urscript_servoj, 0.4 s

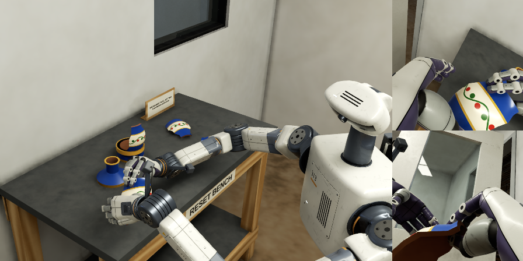R joints 41 60 -48 99 -139 -23 -133, 629 -209 1077, 59 77 -25, 38 1 92, 1, tips 14 37 124, 24 53 125, 6 54 125, -10 43 56, -22 42 50. L joints 66 4 -41 75 64 -69 58, 635 -134 1074, -28 -77 -57, -96 23 17, 96, tips 15 17 121, 21 -111 122, 4 -112 122, -12 -111 119, -28 -109 99. Torso joints 655. Base. Camera 713 885 1879, -21 -85 -49, -97 22 4
servoj([0.7163, 1.0539, -0.8373, 1.7337, -2.4322, -0.4000, -2.3140]) # right
rq_move(251) # right
set_thumb([0.014, 0.037, 0.124]) # right
set_index([0.024, 0.053, 0.125]) # right
set_middle([0.006, 0.054, 0.125]) # right
set_ring([-0.010, 0.043, 0.056]) # right
set_little([-0.022, 0.042, 0.050]) # right
servoj([1.1467, 0.0771, -0.7097, 1.3024, 1.1190, -1.1964, 1.0179]) # left
rq_move(0) # left
set_thumb([0.015, 0.017, 0.121]) # left
set_index([0.021, -0.111, 0.122]) # left
set_middle([0.004, -0.112, 0.122]) # left
set_ring([-0.012, -0.111, 0.119]) # left
set_little([-0.028, -0.109, 0.099]) # left
set_torso([0.655])
set_base([0.000, 0.000, 0.0000])

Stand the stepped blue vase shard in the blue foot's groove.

servoj([0.6269, 1.1543, -0.7518, 1.8353, -2.3724, -0.3304, -2.3728]) # right
rq_move(255) # right
set_thumb([0.017, 0.050, 0.119]) # right
set_index([0.023, 0.046, 0.122]) # right
set_middle([0.005, 0.047, 0.122]) # right
set_ring([-0.010, 0.042, 0.056]) # right
set_little([-0.021, 0.041, 0.051]) # right
servoj([1.1705, 0.1066, -0.6788, 1.2893, 1.1581, -1.2294, 0.9848]) # left
rq_move(1) # left
set_index([0.020, -0.111, 0.122]) # left
set_middle([0.004, -0.112, 0.123]) # left
set_ring([-0.013, -0.111, 0.119]) # left
set_little([-0.028, -0.110, 0.099]) # left
set_base([0.000, 0.000, -0.0002])
